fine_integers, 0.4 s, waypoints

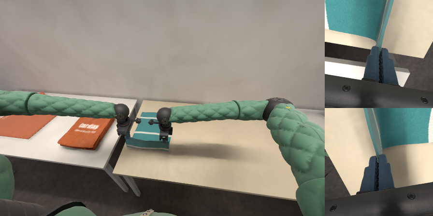R 526 52 141, -6 -1 -100, 100 1 -6, 3. L 524 289 142, -6 0 -100, -100 0 6, 3. Base. Camera 147 15 744, 75 10 -66, 13 -99 0
52560,5154,14141,-21808,-22086,696,294,52409,28934,14168,21939,-21863,-621,324,0,0,0

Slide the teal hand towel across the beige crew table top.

56772,5031,15262,-21362,-21653,1622,0,56640,28703,15290,21471,-21408,-1539,474,-4,17,3
